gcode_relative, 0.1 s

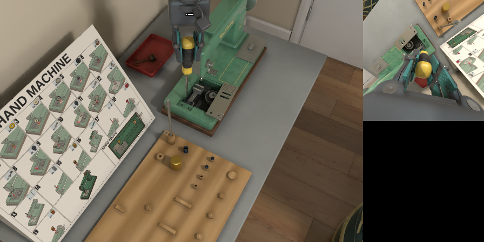R 902 8 233, 0 1 -100, 93 37 1, 27. Base. Camera 727 605 840, 17 -54 -82, -96 -29 -1

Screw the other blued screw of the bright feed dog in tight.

G91 G1 X-0.5 Y0.2 Z0.0 A-0.2 B0.0 C-11.6 S0.0
